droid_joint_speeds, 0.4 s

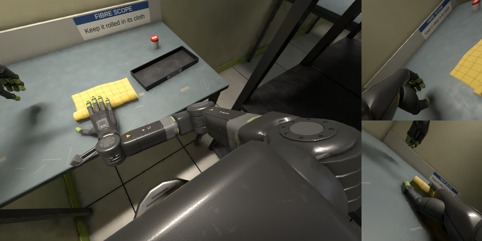R joints 48 10 -83 99 -21 -89 83, 488 50 784, 49 -3 -87, 87 -1 49, 70, tips 96 63 74, 27 143 97, 4 153 102, -18 145 97, -40 124 83. L joints 80 41 -66 79 65 -66 18, 638 228 933, 0 0 -100, -95 30 0, 26, tips 15 -26 124, 21 -67 125, 4 -67 125, -12 -67 122, -27 -69 109. Torso joints 251. Base. Camera 87 -37 1323, 40 -30 -86, -54 -84 4

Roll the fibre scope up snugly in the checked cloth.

[0.15, -0.06, 0.10, -0.43, 0.14, 0.37, 0.00, 0.10, 0.028, -0.030, -0.026, 0.000, 0.000, 0.000, 0.000, 0.000, 0.000, 0.000, 0.000, 0.000, 0.000, 0.000, 0.000, 0.00, 0.00, 0.00, 0.00, 0.00, 0.00, 0.00, 0.74, 0.000, 0.000, 0.000, 0.000, 0.000, 0.000, 0.000, 0.000, 0.000, 0.000, 0.000, 0.000, 0.000, 0.000, 0.000, 0.001, 0.000, 0.000, 0.000]
